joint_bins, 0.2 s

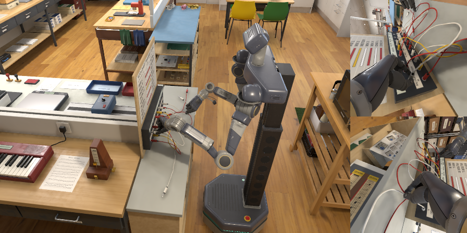R joints 26 -14 -4 117 47 -74 -120, 417 -190 48, 70 -11 -71, 16 99 0, 0, tips 15 39 125, 17 53 126, 6 45 63, -10 43 56, -22 42 51. L joints 54 45 -58 96 70 -70 -87, 560 187 171, 67 0 -74, 1 100 0, 3, tips 14 -34 124, 16 -59 126, 7 -45 62, -10 -43 56, -22 -42 51. Torso joints 664. Base. Camera 316 1390 1222, 9 -79 -61, -99 -11 -1

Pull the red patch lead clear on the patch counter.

128 127 128 129 128 128 128 0 128 128 128 128 128 128 128 128 128 128 128 128 128 128 128 130 126 128 130 128 128 125 17 128 131 128 128 127 128 128 128 128 128 128 128 128 128 128 128 128 128 128
